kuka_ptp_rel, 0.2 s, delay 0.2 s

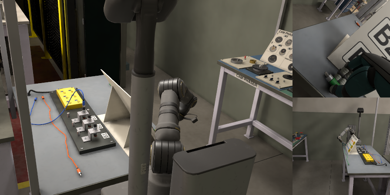R joints 28 54 -21 75 42 86 -151, 417 -221 896, 0 0 -100, -1 100 0, 9, tips 13 27 105, 18 50 106, 3 48 106. Torso joints 588. Base. Camera -624 437 1702, 80 -41 -43, -44 -90 5

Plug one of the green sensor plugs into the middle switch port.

PTP_REL {A1 -0.13, A2 -1.76, A3 -0.10, A4 0.09, A5 -0.55, A6 1.31, A7 0.92}
GRIP(0.0)
SET_thumb({thumb_x 0.3, thumb_y 6.9, thumb_z -2.0})
SET_index({index_x 0.0, index_y -3.4, index_z -0.7})
SET_middle({middle_x 0.9, middle_y -2.3, middle_z -0.7})
